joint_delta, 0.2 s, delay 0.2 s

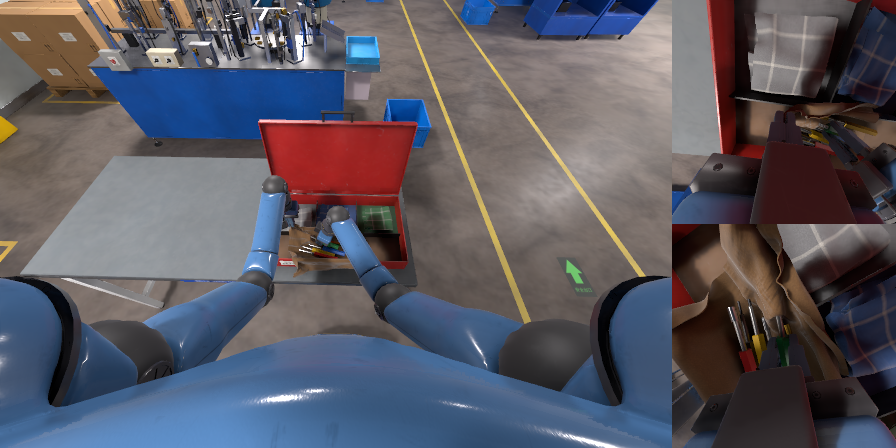R joints -26 20 69 14 -75 -46, 537 64 844, 12 32 -94, 94 -34 0, 16. L joints -3 23 78 3 -99 2, 582 181 907, 4 -5 -100, -3 -100 5, 4. Torso joints 759. Base. Head 0 58. Camera 100 0 1671, 53 0 -85, 0 -100 0

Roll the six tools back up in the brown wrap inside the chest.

R506488522501488496494 L509501461499538490498 B500500500
